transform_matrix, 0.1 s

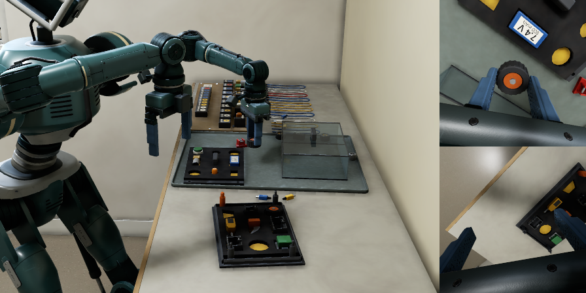R 465 -64 269, 0 0 -100, 0 100 0, 110. L 390 457 93, 0 0 -100, -80 60 0, 42. Base. Camera 1248 -1104 772, -50 79 -37, 85 53 0
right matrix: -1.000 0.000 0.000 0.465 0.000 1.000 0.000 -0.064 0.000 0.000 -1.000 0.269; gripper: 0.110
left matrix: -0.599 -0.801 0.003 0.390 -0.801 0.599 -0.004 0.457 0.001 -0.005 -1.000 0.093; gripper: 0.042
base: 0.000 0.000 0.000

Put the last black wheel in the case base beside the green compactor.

right matrix: -1.000 0.000 0.000 0.465 0.000 1.000 0.001 -0.064 0.000 0.001 -1.000 0.269
left matrix: -0.599 -0.801 0.004 0.390 -0.801 0.599 -0.004 0.457 0.001 -0.005 -1.000 0.093; gripper: 0.033
base: 0.001 -0.001 -0.003
